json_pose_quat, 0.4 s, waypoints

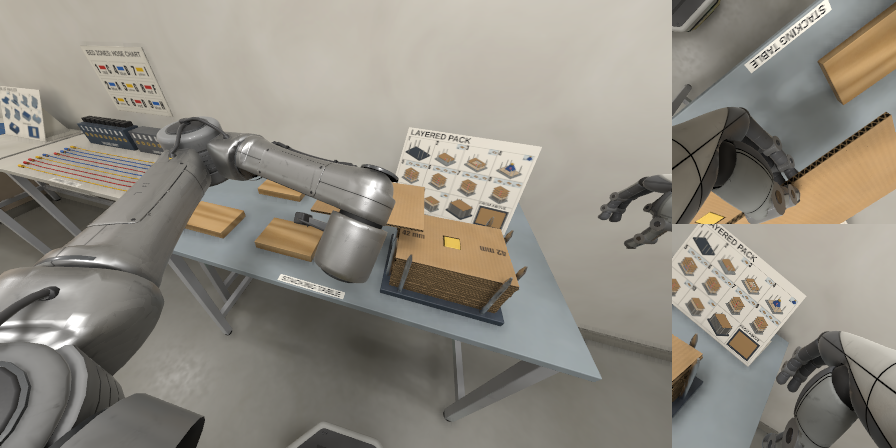R 581 -434 262, 8 1 -100, 99 -8 8, 56, tips 13 15 134, 26 87 135, 7 87 135, -11 43 71. L 528 56 218, 100 -6 -6, 6 0 100, 2, tips 16 -37 134, 25 -55 135, 6 -55 134, -11 -47 61. Base. Head 14 41. Camera 137 19 554, 72 19 -66, 25 -97 0
{"right": {"position": [0.581, -0.434, 0.262], "rotation": [0.024, 0.735, 0.677, 0.033], "gripper": 0.056, "thumb": [0.013, 0.015, 0.134], "index": [0.026, 0.087, 0.135], "middle": [0.007, 0.087, 0.135], "ring": [-0.011, 0.043, 0.071]}, "left": {"position": [0.528, 0.056, 0.218], "rotation": [0.499, 0.531, 0.500, 0.468], "gripper": 0.002, "thumb": [0.016, -0.037, 0.134], "index": [0.025, -0.055, 0.135], "middle": [0.006, -0.055, 0.134], "ring": [-0.011, -0.047, 0.061]}, "base": [0.000, 0.000, 0.000], "head": [0.250, 0.721]}

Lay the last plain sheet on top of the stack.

{"right": {"position": [0.581, -0.435, 0.263], "index": [0.026, 0.087, 0.136], "middle": [0.007, 0.086, 0.135], "ring": [-0.011, 0.043, 0.070]}, "left": {"position": [0.512, -0.095, 0.214], "rotation": [0.502, 0.530, 0.498, 0.469], "gripper": 0.000, "thumb": [0.011, -0.059, 0.125], "index": [0.024, -0.048, 0.132], "middle": [0.007, -0.050, 0.132]}, "head": [0.248, 0.722]}
